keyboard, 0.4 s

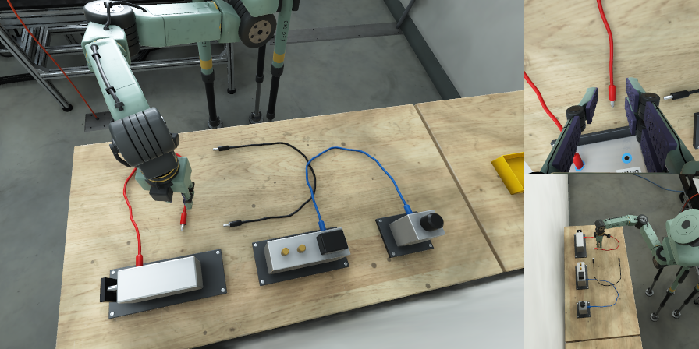R -146 587 213, 0 100 0, 100 0 -4, 35. Camera 675, 7 90 42, 100 -7 0

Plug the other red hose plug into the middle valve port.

> f24 s9 q1 x8
